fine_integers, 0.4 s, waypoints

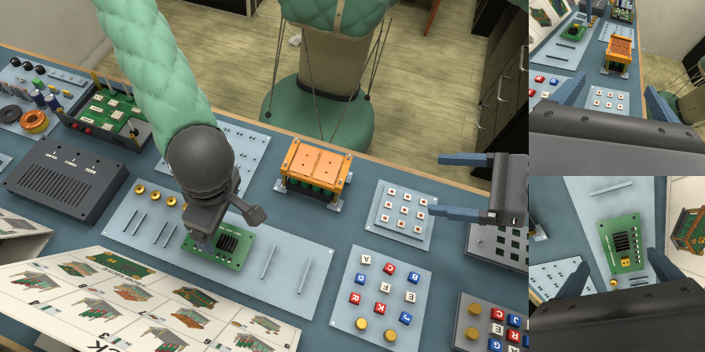R 912 37 78, -1 1 -100, 100 1 -1, 95. L 728 373 137, 0 -91 -41, -100 0 0, 96. Base. Camera 1134 222 698, -47 -21 -86, -38 93 -1
91158,3736,7784,-22052,-22242,-8,9451,72752,37259,13656,15118,-15107,9853,9637,0,0,0

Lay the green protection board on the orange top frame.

92351,3026,1718,-22183,-22166,-14,9451,72735,37296,13675,15113,-15105,9858,9637,1,5,-1
